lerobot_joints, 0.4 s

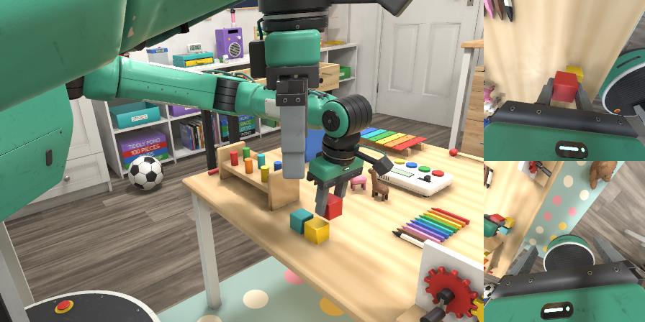R joints 101 23 -83 92 -80 101 -109, 579 -53 332, 0 0 -100, 0 -100 0, 110. L joints 67 37 -72 85 72 -103 -1, 628 251 80, -12 13 -98, -72 -69 0, 39. Torso joints 355. Camera 600 -426 469, -21 90 -38, 98 19 -7
{"right_j1.pos": 100.6, "right_j2.pos": 22.7, "right_j3.pos": -82.8, "right_j4.pos": 91.7, "right_j5.pos": -79.7, "right_j6.pos": 100.9, "right_j7.pos": -109.4, "right_grip.pos": 100, "left_j1.pos": 67.5, "left_j2.pos": 36.9, "left_j3.pos": -71.7, "left_j4.pos": 85.3, "left_j5.pos": 71.7, "left_j6.pos": -102.8, "left_j7.pos": -0.9, "left_grip.pos": 36, "t1.pos": 355.0}

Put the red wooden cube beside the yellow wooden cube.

{"right_j1.pos": 100.6, "right_j2.pos": 22.7, "right_j3.pos": -82.8, "right_j4.pos": 91.7, "right_j5.pos": -79.7, "right_j6.pos": 100.9, "right_j7.pos": -109.3, "right_grip.pos": 100, "left_j1.pos": 67.9, "left_j2.pos": 32.2, "left_j3.pos": -73.3, "left_j4.pos": 82.3, "left_j5.pos": 71.4, "left_j6.pos": -101.6, "left_j7.pos": 1.9, "left_grip.pos": 27, "t1.pos": 355.1}
